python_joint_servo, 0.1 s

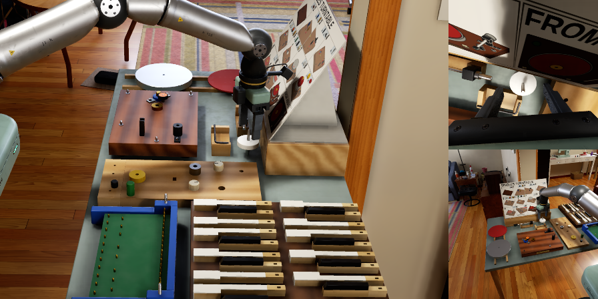R joints -26 63 -18 52 17 67 -9, 699 226 842, 0 0 -100, 35 -94 0, 70. Torso joints 485. Base. Camera 542 -1275 1673, 5 86 -51, 100 -4 5
arm.servo_j([-0.461, 1.103, -0.307, 0.913, 0.298, 1.165, -0.155])
arm.gripper.move(0.070)
torso.move(0.485)
base.move(0.000, 0.000, 0.000)

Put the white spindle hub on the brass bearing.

arm.servo_j([-0.458, 1.131, -0.299, 0.918, 0.300, 1.130, -0.157])
